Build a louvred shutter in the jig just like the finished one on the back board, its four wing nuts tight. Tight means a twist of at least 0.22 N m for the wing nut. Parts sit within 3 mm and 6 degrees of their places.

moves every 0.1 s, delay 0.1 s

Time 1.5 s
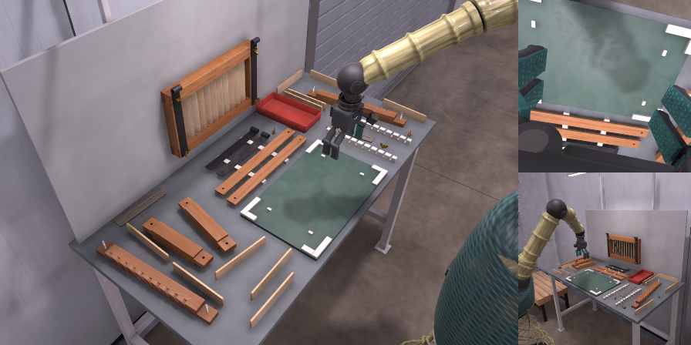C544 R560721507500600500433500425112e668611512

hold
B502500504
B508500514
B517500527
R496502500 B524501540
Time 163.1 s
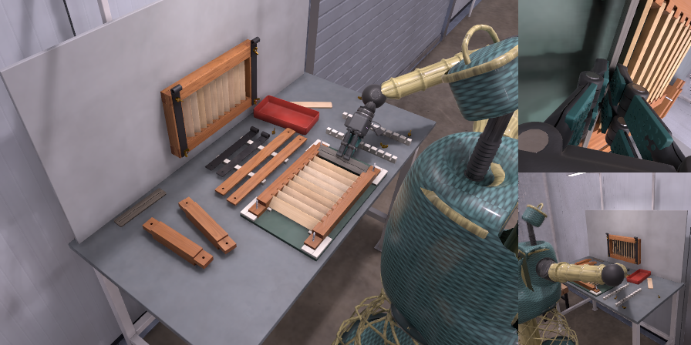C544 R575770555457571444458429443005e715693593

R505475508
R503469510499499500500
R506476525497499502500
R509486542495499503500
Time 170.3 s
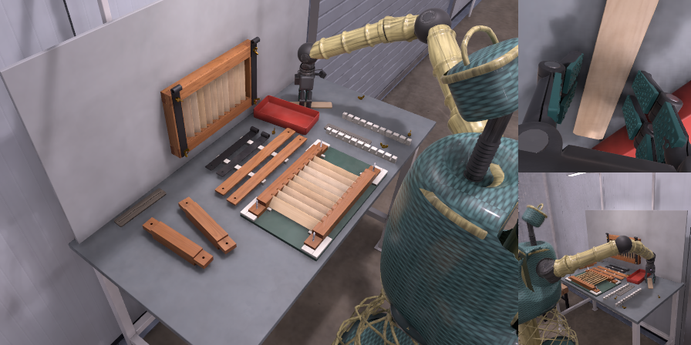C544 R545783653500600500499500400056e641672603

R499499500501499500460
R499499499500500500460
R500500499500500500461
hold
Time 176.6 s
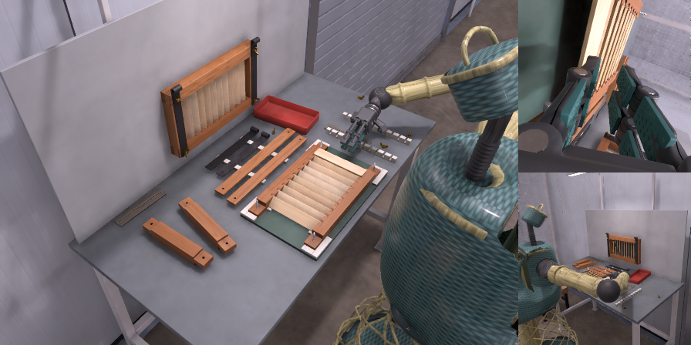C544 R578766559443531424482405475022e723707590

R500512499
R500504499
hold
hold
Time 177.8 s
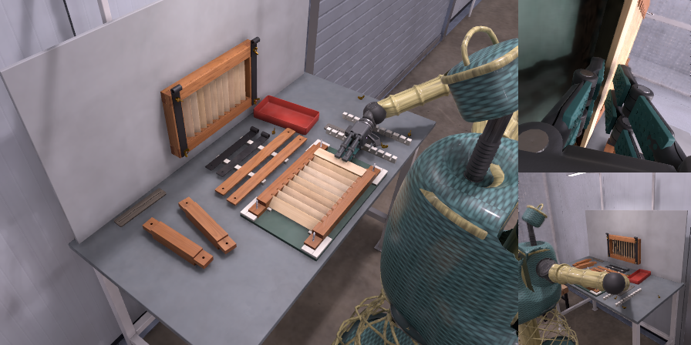C544 R572772552442530424481405476014e714703595

hold
hold
R499500500
R499500500500500500486
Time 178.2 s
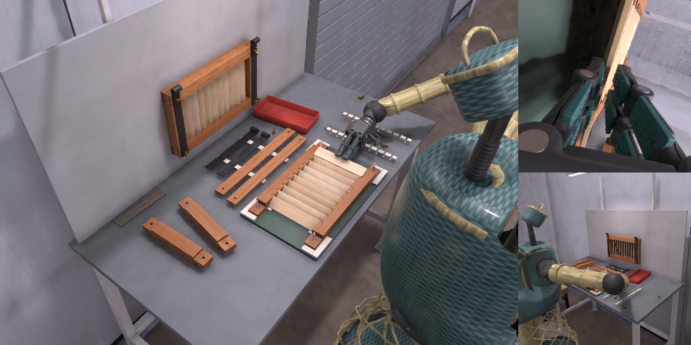C544 R572771552442530424482405476014e715703595

hold
hold
hold
hold
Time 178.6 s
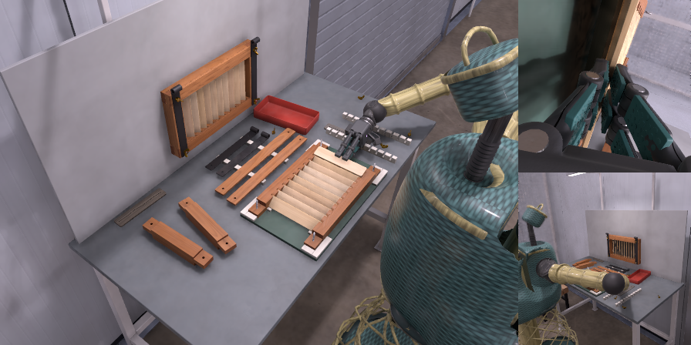C544 R572771552442530424482405476005e715703595

hold
R502490502
R504479504
R504470504502500499500
R503467504504499497500
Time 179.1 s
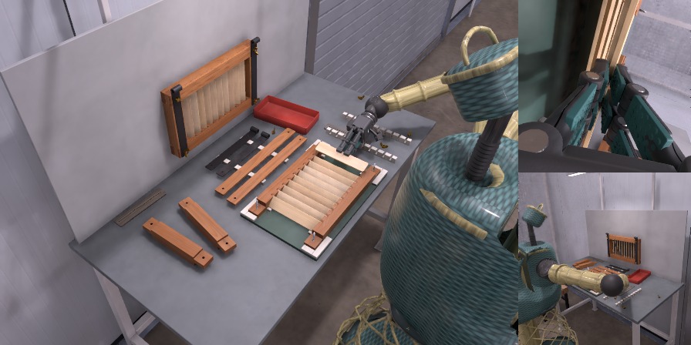C544 R574763554442532425481405475005e720704592

R504475505508499494500
R505488507511499492500
R506496508512500491500
R505498508513500490500e499491499
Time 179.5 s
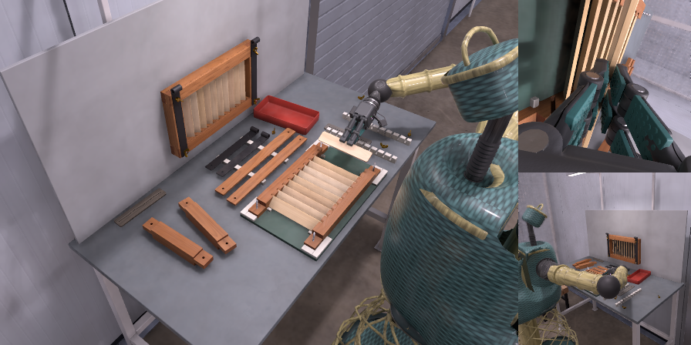C544 R576757557447549430471413461005e724702589

R505500508513499490500e496489501
R505504507513499490500e493485502
R503513505510500492500e491485503
R501521501507500495500e489486504
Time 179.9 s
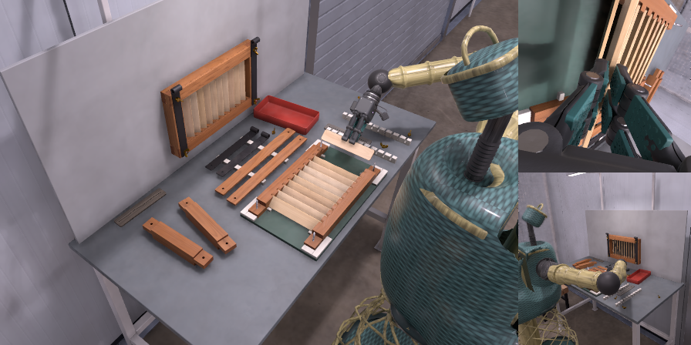C544 R578759560456567441460426446005e722697590

R498521496504500497500
R495515494
R496508495
hold
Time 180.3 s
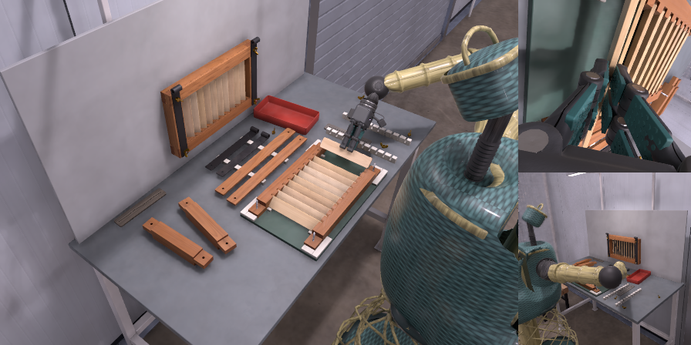C544 R577766559458570443458429443005e717692592

hold
hold
R497503496
R495506493499500500500
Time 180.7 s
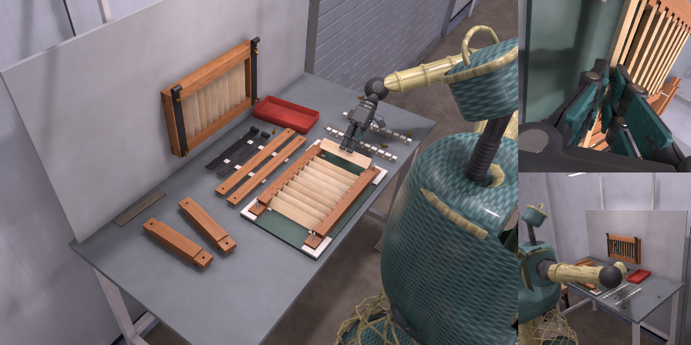C544 R577767558458570443458429443005e716692592

R494508492
R495509492
R494510492
R492511490
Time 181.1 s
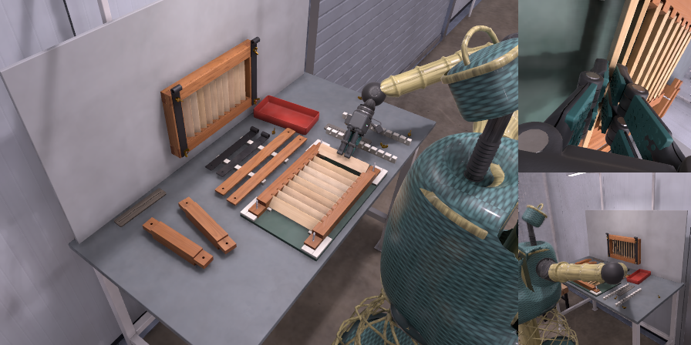C544 R574771555458570442458428444005e711689594

R492511490
R493510491
R496506494
hold
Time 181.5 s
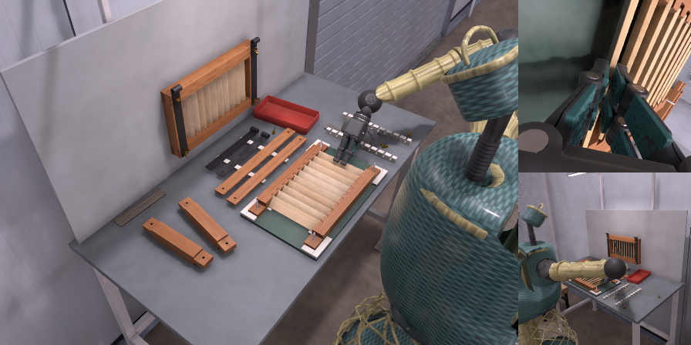C544 R571775551458570442458429444005e705686597

hold
R500500500500500500510
R500500500500500501508
hold
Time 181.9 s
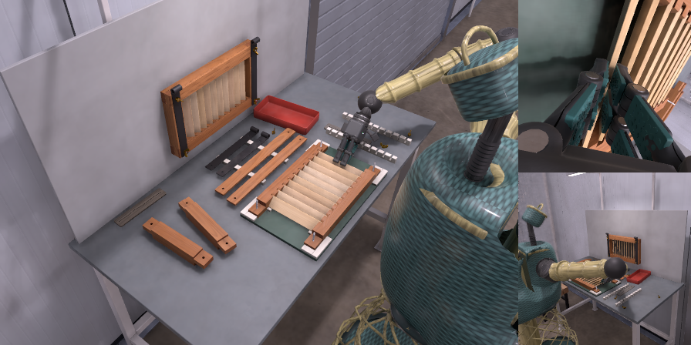C544 R571775551457570443458428444015e705686596

R500500499500500500500
hold
hold
hold
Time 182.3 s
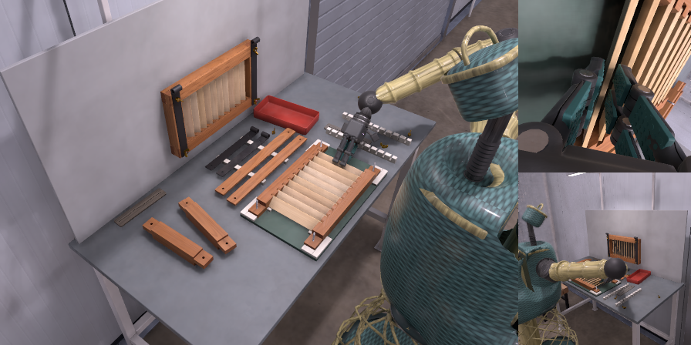C544 R571775551457570443458428444014e705686597

R504493505
R507485510
R508475510e521507491
R505467507e519505491
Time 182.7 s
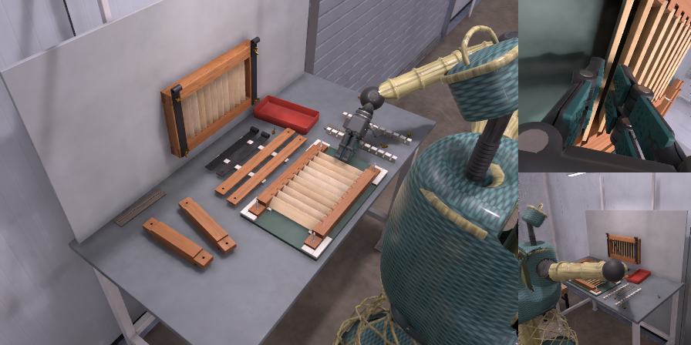C544 R574769554457570443458428444014e712689594

R502465503e513501493
R500466500e508499495
R499472499
R500481499
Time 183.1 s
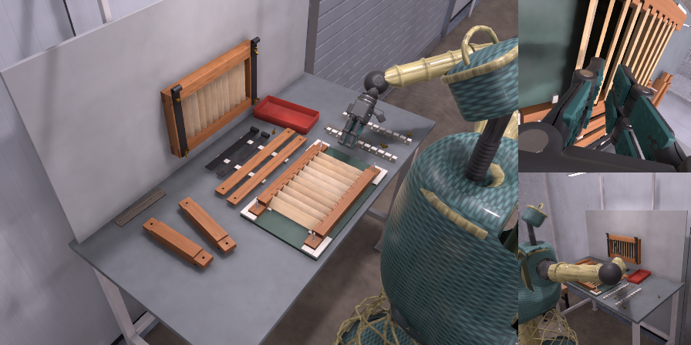C544 R575755555457570443458429444014e717689591

R499490499
hold
hold
R500500500
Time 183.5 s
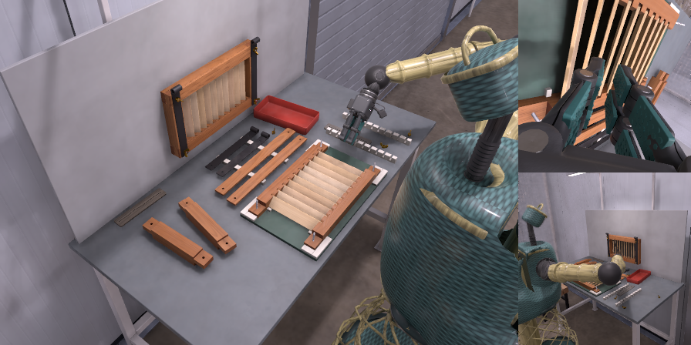C544 R574753555457570443458428444014e717688591

hold
hold
B500500503
B500500513
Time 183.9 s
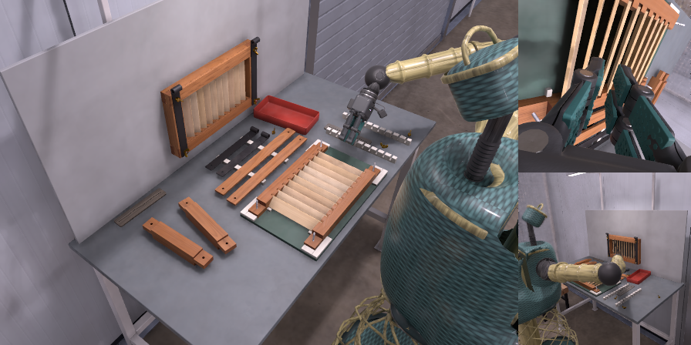C544 R574753555457570443459428444014e717688591

B500500527
R498500499 B500500540
B500500552
B500500561
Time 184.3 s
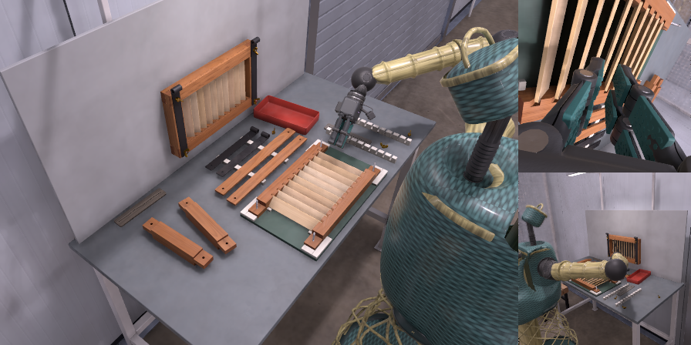C544 R559753548464570438466428439014e697688600

R498500499 B500500567
B499500571
B499500572
B500500570
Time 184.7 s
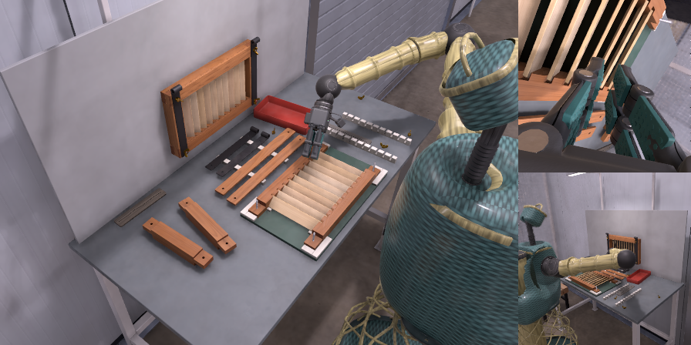C544 R532753527480570431481428433014e658687610

B500500566
B500500557
B500500548
B499500536
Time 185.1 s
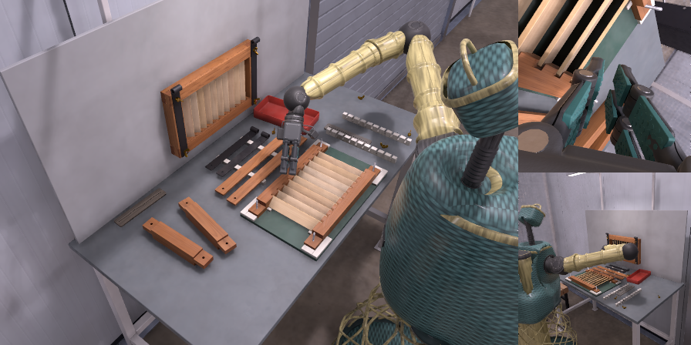C544 R518753511491570429491428431014e624687612

R501499500 B499500522
hold
R502499501
hold
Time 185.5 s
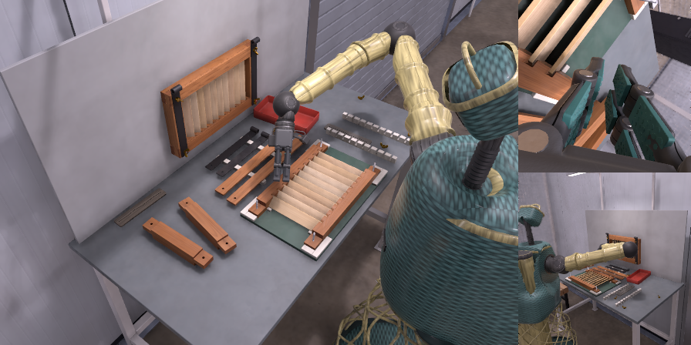C544 R515752507494570429494428430014e618688612

hold
hold
R489500493503501498540 B500500500
R477501487506503496540
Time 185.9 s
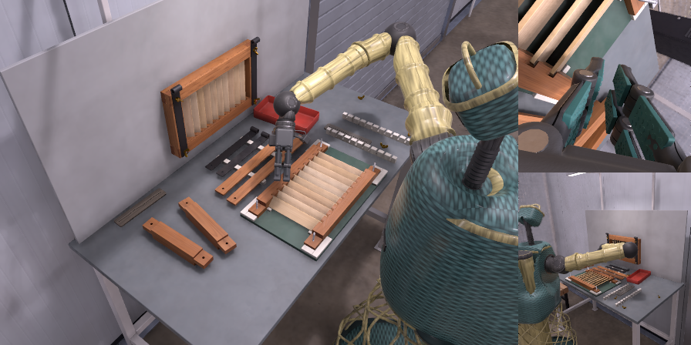C544 R514752506494571430493430429017e614684611

R466502481509505495540e448459483
R460502476511506495523e441471481
R459502476511506495500e440473477
R459502478511507495500e441466469
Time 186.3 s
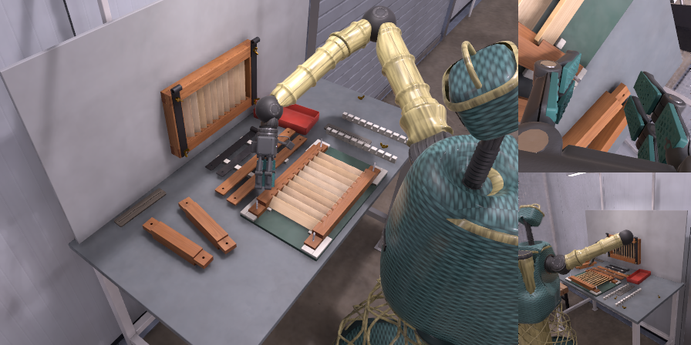C544 R497754497496581442482442420060e589668602

R460502479511507495500
R460502477511507496500
R458501475511508496500
R456502476512508496500e446466445
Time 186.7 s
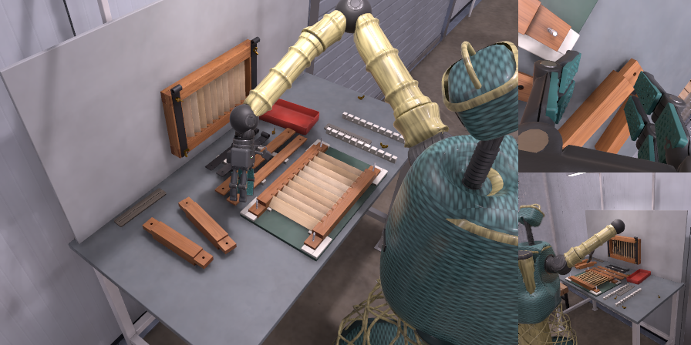C544 R479755487497590457469458415060e564650582

R454503476513508496500e448470441
R454502475513509497500e451474437
R453501473513509497500
R452502473513509497500
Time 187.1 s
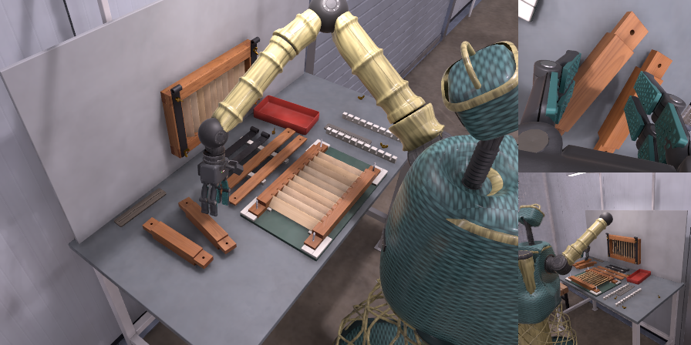C544 R459756476499597475456477413060e541640555

R453502475513509498500e460489432
R455502477513509499500e465495435
R460502479512508499500e470500441
R469501483509506500500e478502454
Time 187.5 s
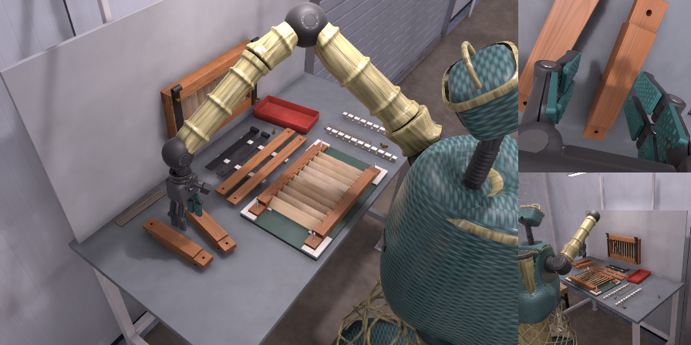C544 R440757465501600494445496417060e525638526

R479500489506504501500e486502469
R490500496503502501500
hold
hold
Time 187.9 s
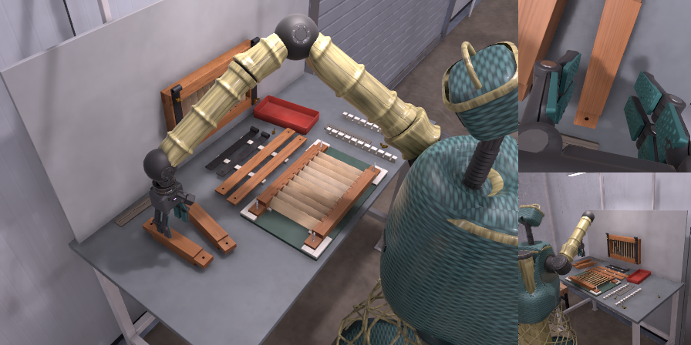C544 R434758462500600500442500419060e521639518

hold
R500499500
hold
R500499501
hold
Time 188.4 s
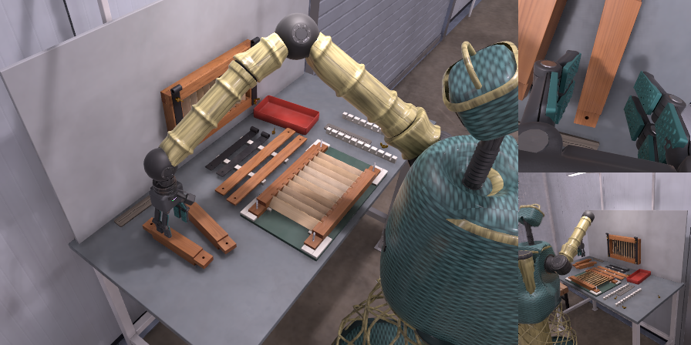C544 R434757462500600500442500418060e521638518

hold
R500502500
R501511500
R501522500
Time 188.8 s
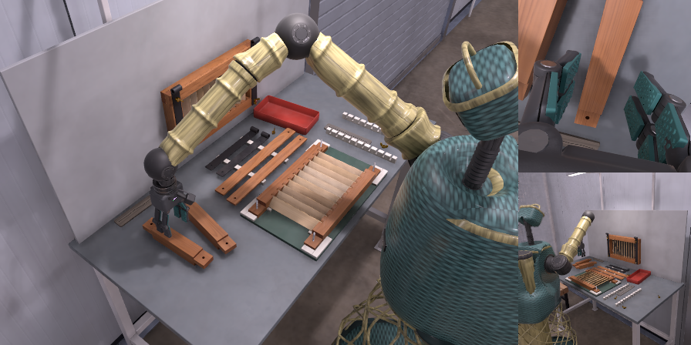C544 R434759462500600500442500419060e521639518

R500530499501501499500
R500533499e487516495
R500528499e490514499
R501520500
